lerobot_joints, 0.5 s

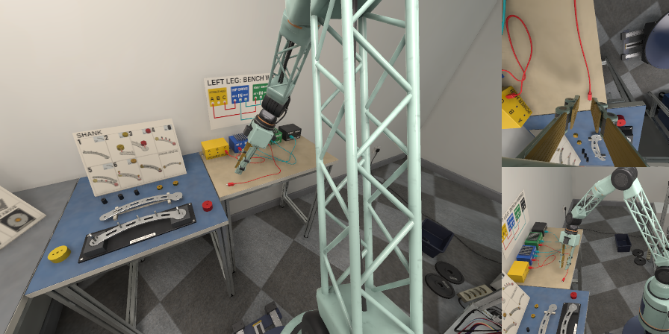R joints 19 28 115 40 43 -120, 717 -75 102, 17 41 -89, -94 35 -2, 31. Torso joints 19. Base. Camera 59 173 614, 73 -34 -59, -42 -91 0
{"j1.pos": 18.9, "j2.pos": 27.8, "j3.pos": 114.7, "j4.pos": 40.4, "j5.pos": 43.5, "j6.pos": -120.2, "grip.pos": 18, "t1.pos": 18.9, "forward.pos": 0.0, "left.pos": 0.0, "turn_left.pos": 0.0}

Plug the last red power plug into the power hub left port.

{"j1.pos": 17.5, "j2.pos": 30.1, "j3.pos": 113.7, "j4.pos": 38.3, "j5.pos": 45.3, "j6.pos": -123.9, "grip.pos": 18, "t1.pos": 18.9, "forward.pos": 0.1, "left.pos": 0.0, "turn_left.pos": 0.0}
